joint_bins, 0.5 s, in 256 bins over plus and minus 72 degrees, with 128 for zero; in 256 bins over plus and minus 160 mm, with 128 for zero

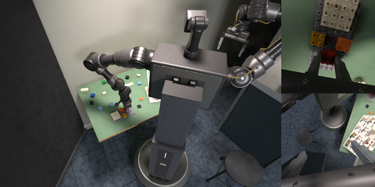R joints 144 42 -88 136 -72 66 -143, 266 -216 1377, -21 6 -98, 30 95 0, 110. L joints 25 68 -111 121 -9 -51 60, 110 382 783, 0 1 -100, 70 71 0, 31. Torso joints 880. Base. Camera -725 38 2022, 63 17 -76, 27 -96 1

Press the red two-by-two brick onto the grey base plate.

128 128 128 128 128 128 128 255 127 126 128 125 130 129 127 0 128 128 128 128
